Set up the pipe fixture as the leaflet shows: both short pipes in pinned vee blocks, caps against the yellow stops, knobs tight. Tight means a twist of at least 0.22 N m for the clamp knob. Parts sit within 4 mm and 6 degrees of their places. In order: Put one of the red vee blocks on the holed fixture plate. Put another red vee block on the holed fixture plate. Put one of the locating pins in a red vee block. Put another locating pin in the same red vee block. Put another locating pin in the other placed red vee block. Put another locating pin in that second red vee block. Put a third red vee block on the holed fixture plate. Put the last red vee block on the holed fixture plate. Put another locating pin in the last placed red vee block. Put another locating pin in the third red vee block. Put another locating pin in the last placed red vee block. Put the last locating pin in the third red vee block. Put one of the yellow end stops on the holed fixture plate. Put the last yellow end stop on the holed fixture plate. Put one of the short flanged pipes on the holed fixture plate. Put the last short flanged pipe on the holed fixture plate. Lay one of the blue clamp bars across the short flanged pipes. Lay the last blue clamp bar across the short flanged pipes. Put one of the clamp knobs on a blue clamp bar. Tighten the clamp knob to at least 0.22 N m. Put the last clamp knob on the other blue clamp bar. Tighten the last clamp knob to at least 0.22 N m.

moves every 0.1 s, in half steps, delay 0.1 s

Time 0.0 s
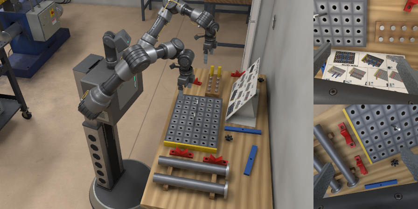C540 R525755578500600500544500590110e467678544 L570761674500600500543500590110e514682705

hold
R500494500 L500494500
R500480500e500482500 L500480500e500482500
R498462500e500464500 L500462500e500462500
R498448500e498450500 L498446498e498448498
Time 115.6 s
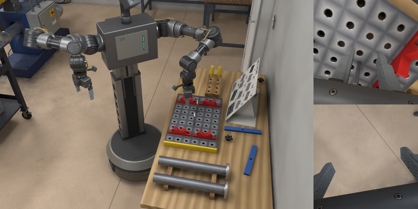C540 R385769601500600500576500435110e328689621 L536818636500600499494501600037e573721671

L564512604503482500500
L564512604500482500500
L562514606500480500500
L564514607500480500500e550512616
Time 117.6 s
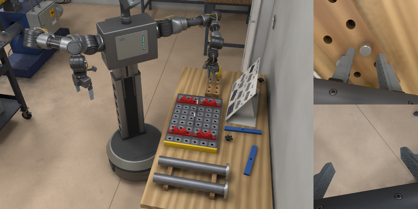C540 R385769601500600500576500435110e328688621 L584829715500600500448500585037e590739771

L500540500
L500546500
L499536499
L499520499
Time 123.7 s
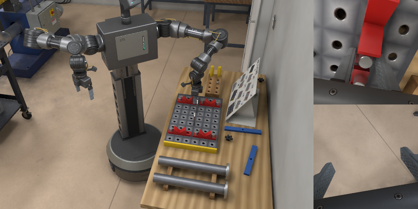C540 R385769601500600500576500435110e328689621 L550832657500600500523500597037e589736694

L532452539500482500500
L554466568500472500500
L567482586500466500500
L573492591500464500500
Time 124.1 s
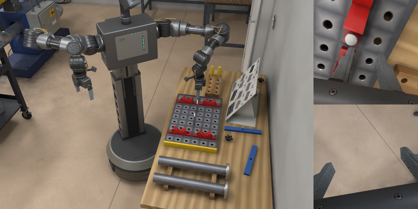C540 R385769600500600500576500435110e328689621 L557825666500600500511500599037e593732704

L575496590501464501500
L575498590501464501500e513502631
L573500589500466500500e505502631
L575502590500466500500
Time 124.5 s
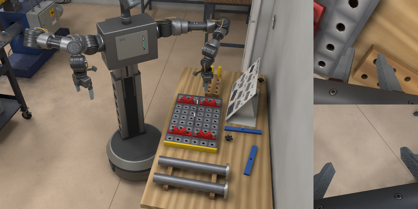C540 R385769600500600500576500435110e328689621 L573825685499600500484500599037e598732735

L576506589501466499500
L577508587501464499500
L577514581501464499500
L576516577500466500500
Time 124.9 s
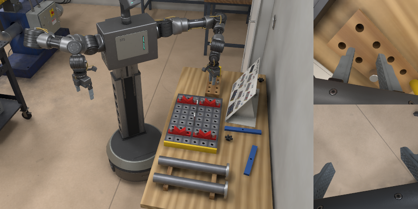C540 R385769601500600500576500435110e328689621 L588826702500600500462500592037e595736757

L564518563500472500500
L548514548499480499500
L525510526500488497500
L510504510
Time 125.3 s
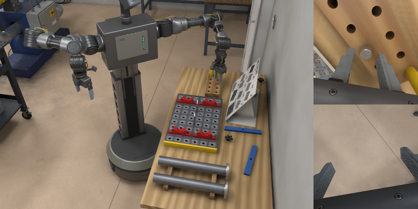C540 R385769601500600500576500435110e328689621 L597829711500600500449500586037e592737766

hold
hold
hold
L500520500
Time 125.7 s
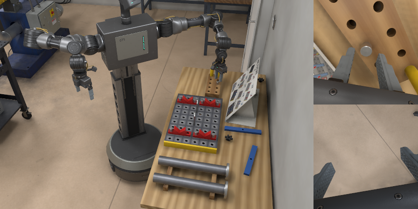C540 R385769600500600500576500435110e328689621 L598829712500600500448500585037e592737767

L500538500
L499544501
L500534500
L500520500
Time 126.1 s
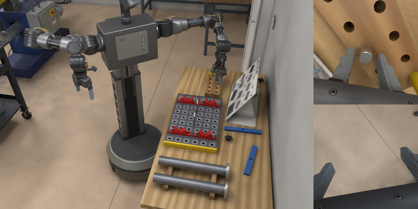C540 R385769601500600500576500435110e328689621 L598836712500600500448500585037e593738765

hold
hold
L500498500500500500463
hold
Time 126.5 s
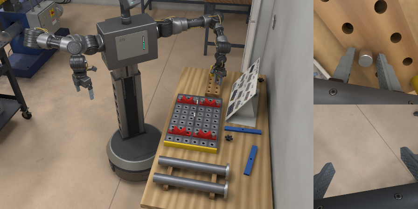C540 R385769601500600500576500435110e328689621 L597837712500600500448500585037e593738765

hold
hold
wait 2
L500498500
L500482500
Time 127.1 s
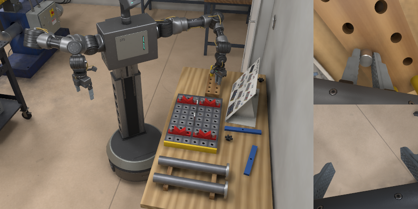C540 R385769601500600500576500435110e328689621 L598837712500600500448500585020e593738764

L500462500
L499450499
L497452500
L500470500
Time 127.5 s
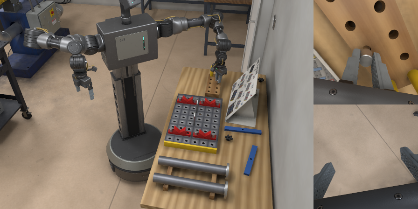C540 R385769601500600500576500435110e328689621 L597830712500600500448500585020e592737767

L500488500
L500498500
hold
hold
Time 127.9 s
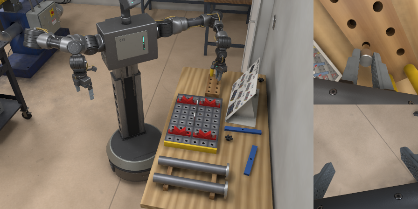C540 R385769601500600500576500435110e328689621 L597828712500600500448500585020e592737768

L478488485500506500500
L455476466500512500500
L429464444500518500500
L416460434501520501500
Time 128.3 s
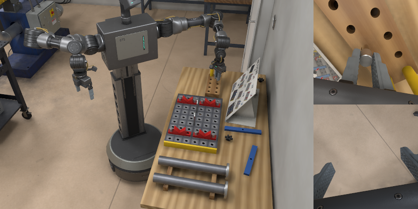C540 R385769601500600500576500435110e328689621 L592825708501600500452500588020e593736763

L410458429501522501500e523476415
Re501496499 L410458429500524503500e520468400
L408456429499524501500e516458393
L408456429500522500500e511450381
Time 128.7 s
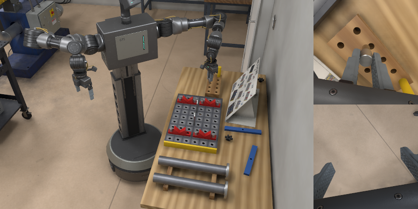C540 R385769601500600500576500435110e328688621 L575817694500600500466500594020e597731745

L408454432500522500500e498436371
L408452432501524501500e488430367
L408452435501524501500e475426369
L409454439500522503500e464426378
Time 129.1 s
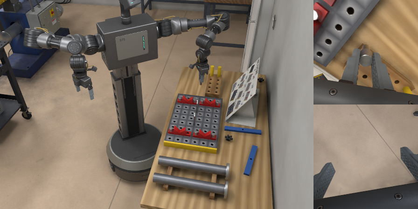C540 R385769601500600500576500435110e328688621 L558808681500600500480500598020e596718720

L424464450499518501500e462440398
L441474463500514500500
L467486480
L486494492
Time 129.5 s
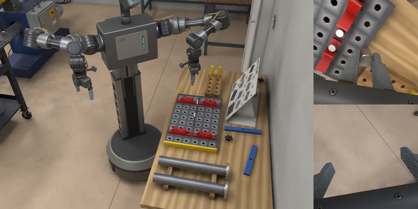C540 R385769600500600500576500435110e328688621 L544802672501600500492500600020e589709703

hold
L501500501499500501500
hold
hold
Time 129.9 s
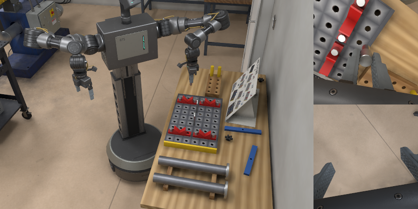C540 R385769601500600500576500435110e328688621 L544802672500600500492500600020e590709704

L499498499 B503500501
B512500504
B525500508
B538500512
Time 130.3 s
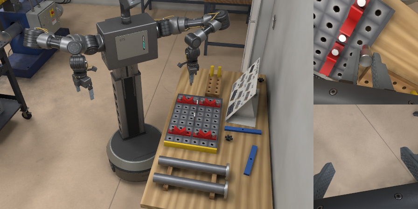C540 R386769598500600500576500436110e331688615 L545801671500600499491501600020e592709701

B548501515
L506504491 B557501519
B563501520
B566501520
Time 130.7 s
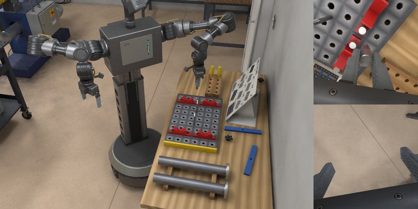C540 R399769579500600500579500439110e342688597 L555802658500600500487500599020e599709692

B565501521
B562501520
L500498503 B556501519
B547501516
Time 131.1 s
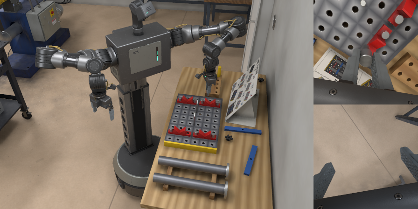C540 R419769552500600500582500443110e361688567 L570802640500600500481500598020e612709677

B535501511
L495496507 B523500506
hold
L494496505
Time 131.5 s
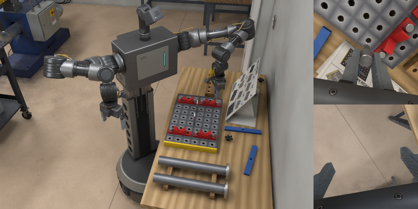C540 R433769537499600501585501447110e373688549 L580802630500600500478500598020e620709669

hold
hold
hold
hold
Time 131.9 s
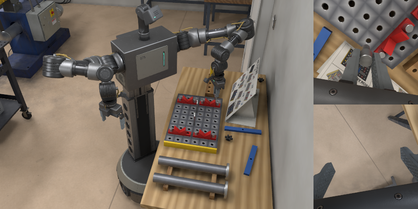C540 R432769538500600500584500447110e373688549 L579801631500600500478500598020e620709669

hold
hold
hold
L483504478500506500500
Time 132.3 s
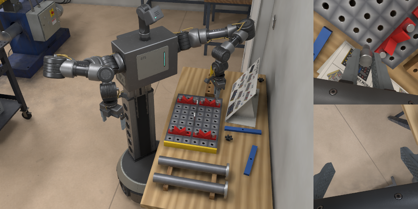C540 R432769537500600500585500447110e373688549 L579802631500600500478500598020e620709669

L464512452500512500500
L442520423500518500500
L431524409500520500500
L423524403500522500500e443508369
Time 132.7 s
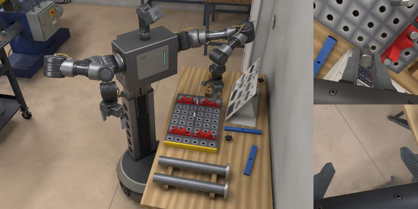C540 R433769538500600500585500447110e373688549 L572804621500600500486500599020e615710651

L423524403500522500500e435510375
L423524405498522501500e432514388
L423528408498522501500e428522396
L418532415498524501500e422528401
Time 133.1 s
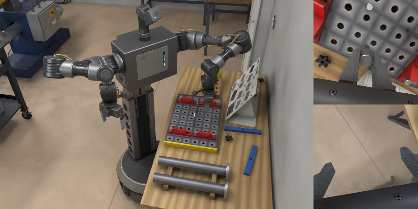C540 R432769538500600500585500447110e373688549 L557809602500600501500499600020e602713628

L409534424497524500500e420530408
L402540434498524501500e411534412
L408544445500522500500
L431546460500518500500
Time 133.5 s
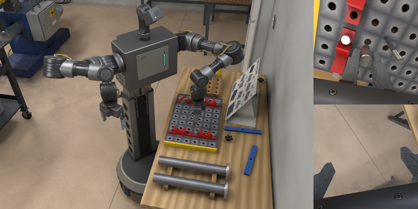C540 R432769537500600500585500447110e373688549 L540817588500600501516499599020e586719611

L455544475497512500500
L479530489497506500500
hold
hold
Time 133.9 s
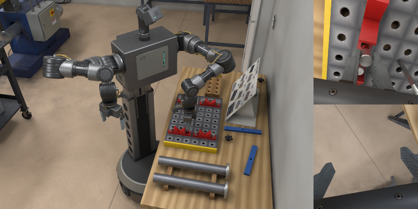C540 R432769537500600500585500447110e373688549 L532824583500600500523500597020e580724606

hold
hold
L502506499
L503516498
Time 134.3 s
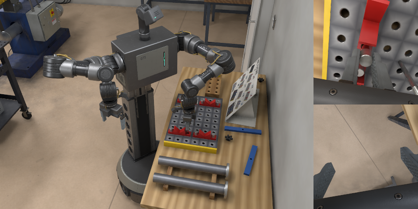C540 R432769537500600500585500447110e373688549 L532824583500600500523500597020e580725606

L504524499
L503526500
L500526500
L500528500
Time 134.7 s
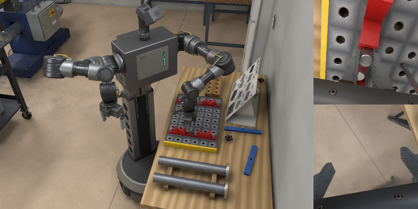C540 R432769537500600500585500447110e373688549 L532828583500600500523500597020e579729605

L500526500
L500522500
hold
hold
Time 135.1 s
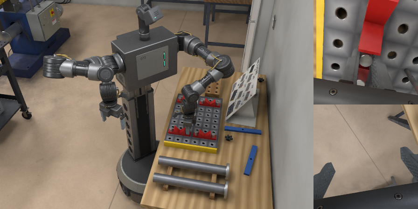C540 R432769537500600500585500447110e373688549 L532833583500600500523500597020e579732605

L501504502
hold
hold
L501504502502502499514
hold
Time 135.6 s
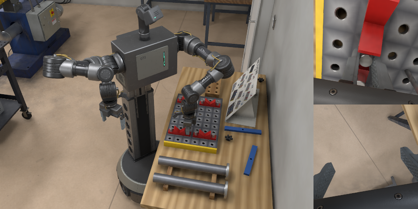C540 R432769538500600500585500447110e373688549 L532833583500600500524500597020e579732605

L501504502500500500500
hold
L501484502500498500505
L508458504500496500500
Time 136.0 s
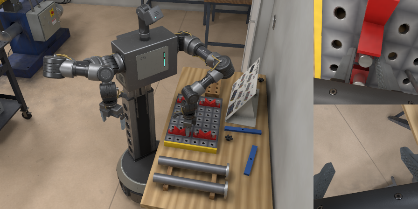C540 R432769537500600500585500447110e373688549 L532833583500600500523500597039e579732605

L530440512500490500500
L565438525500480500500
L592448537500474500500
L606460547501470502500
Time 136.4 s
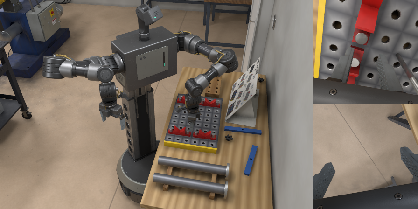C540 R432769537500600500585500447110e373688549 L542822587500600500513500599039e589723613

L607472558501470502500e586472587
L598482570500470500500
L589490580502470499500
L582496588502470499500
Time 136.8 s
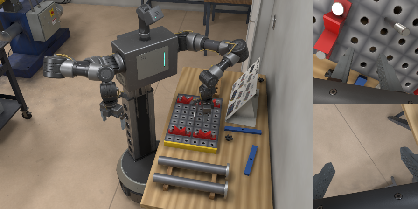C540 R432769537500600500585500447110e373688550 L562818600500600500493500600039e605719630

L580500595502470499500
L575504599500470500500
L570508602500470500500e554506618
L567510605500470500500e547508624
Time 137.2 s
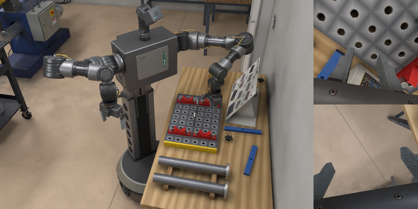C540 R432769537500600500585500447110e373688550 L575818616500600500475500597039e615720646

L563510606500470500500e539512630
L560510605500470500500
L560512608500470500500
L560510608502472499500
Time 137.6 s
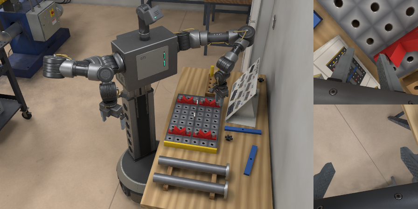C540 R432769537500600500585500447110e373688549 L587820636500600500456500590039e623722672

L557508611502470499500
L554506610502470499500
L548504613500470500500
L542502615500470500500
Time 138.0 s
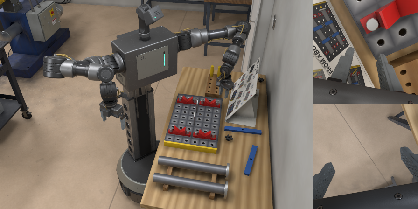C540 R432769537500600500585500447110e373688549 L598822660500600500438500578039e622730711

L532496618500470500500
L522490618500470500500e428544648
L514484621502470499500e418520636
L508480623502470499500e411488626
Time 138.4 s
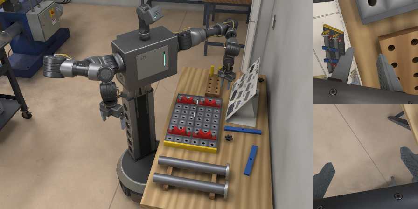C540 R432769538500600500585500447110e373688549 L603820682499600499423500564039e608738741

Re498502501 L501478624502470499500e402468615
L498478621502470499500e398448600
L498480621502470499500e397432586
L501484624501470502500e398416570
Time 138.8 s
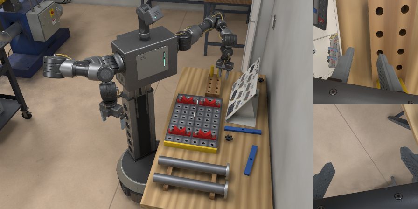C540 R432769538500600500585500447110e373688549 L603816706500600500412500547039e588729761

L503486620500472500500e401414555
L503486620500472500500e403432545
L503488607502474499500
L501494588500478500500
